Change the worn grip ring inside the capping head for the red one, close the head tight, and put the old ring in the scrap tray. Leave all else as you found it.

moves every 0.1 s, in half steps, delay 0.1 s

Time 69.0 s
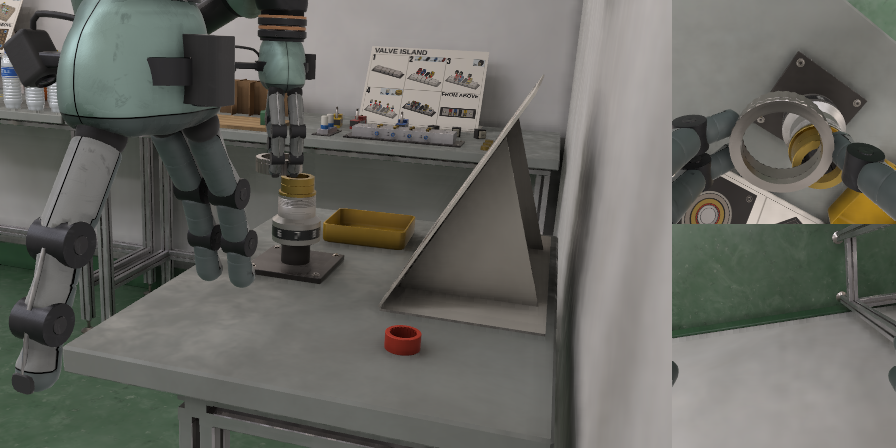C515 R477535334500600500540500592126t500425646i512574647m488574647e407501364 L481542473500600499475501597050t500534645i512466646m488467646e418510512

hold
hold
hold
hold
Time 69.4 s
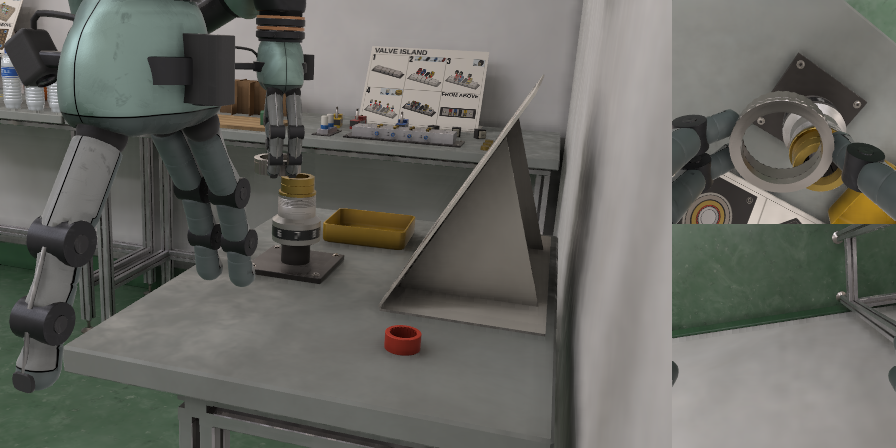C515 R477534335500600500540500592126t500425646i512574647m488574647e407501364 L482542474500600499475501597050t500534645i512466646m488467646e418510512

R496492498e503492499 L496498498e499494497
R497482501e503484499 Le495486496
R497472501e502474501 Le490476494
R497470501e502468501 Le490472494
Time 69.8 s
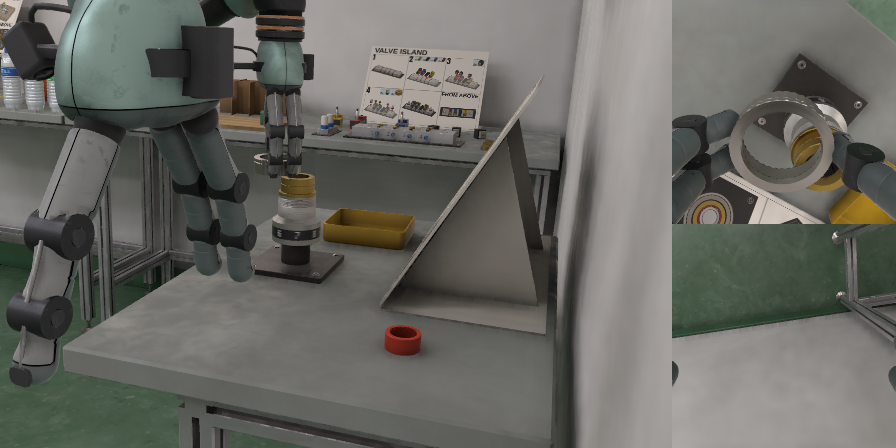C515 R477532334500600500540500592126t500425646i512574647m488574647e407498364 L482542474500600499475501597050t500534645i512466646m488467646e417508512

R497472501e500470500 Le490472494
R497478501e503476499 L498498499e493478495
R498486499 L498496499e497488497
R498494499
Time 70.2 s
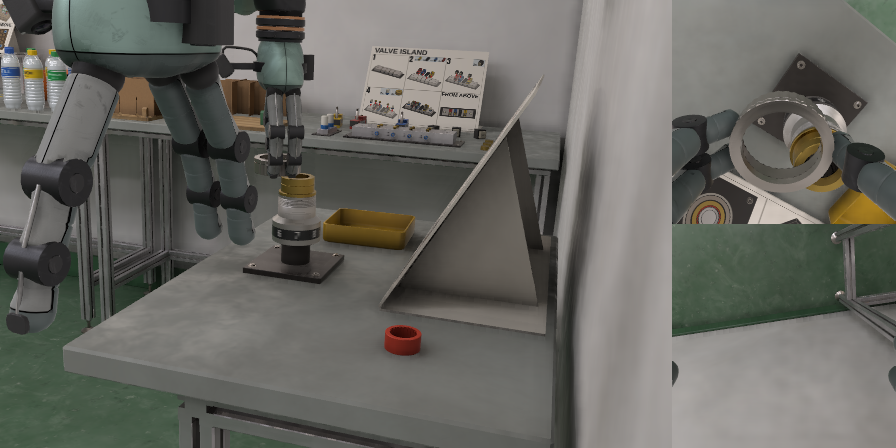C515 R477527335500600500540500592126t500425646i512574647m488574647e407494364 L482542474500600499475501597050t500534645i512466646m488467646e415503511

hold
hold
L491498485500496500500
L482502469500492500500
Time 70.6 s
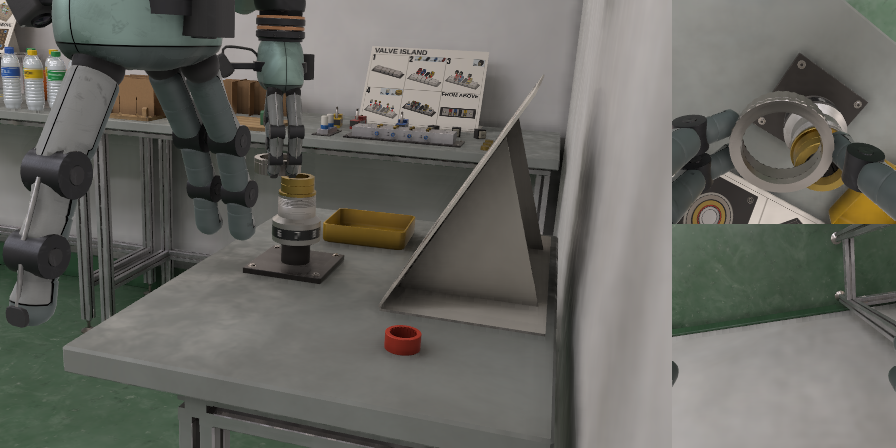C515 R477527334500600500540500592126t500425646i512574647m488574647e407494364 L482542473500600499474500597050t500534645i512466646m488467646e415503511

L473510450500486500500
L468522440500480500500
L468540440500476500500
L475556451501476498500
